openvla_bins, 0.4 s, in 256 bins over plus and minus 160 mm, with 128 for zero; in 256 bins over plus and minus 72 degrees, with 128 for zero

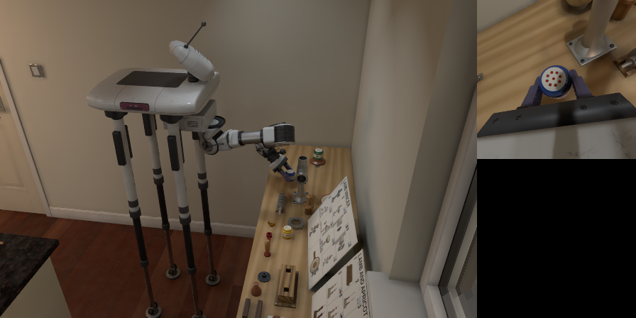R 278 91 2142, 67 74 4, -46 46 -76, 51. Base. Camera 1235, -3 -86 -51

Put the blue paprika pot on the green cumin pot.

181 76 173 127 99 110 96 128 128 128
